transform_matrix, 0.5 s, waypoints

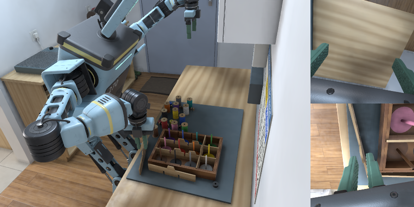R 346 -300 76, 1 0 -100, 98 21 1, 15. L 401 344 309, 0 0 -100, 0 100 0, 110. Base. Camera 700 -957 751, -33 77 -55, 94 33 -9
right matrix: -0.209 0.978 0.006 0.346 0.978 0.209 -0.003 -0.300 -0.004 0.005 -1.000 0.076; gripper: 0.015
left matrix: -1.000 0.000 -0.002 0.401 0.000 1.000 0.001 0.344 0.002 0.001 -1.000 0.309; gripper: 0.110
base: 0.000 0.000 0.000

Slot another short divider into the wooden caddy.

right matrix: -0.208 0.978 0.006 0.346 0.978 0.208 -0.011 -0.300 -0.012 0.004 -1.000 0.044
left matrix: -1.000 -0.001 0.001 0.400 -0.001 1.000 0.000 0.344 -0.001 0.000 -1.000 0.309
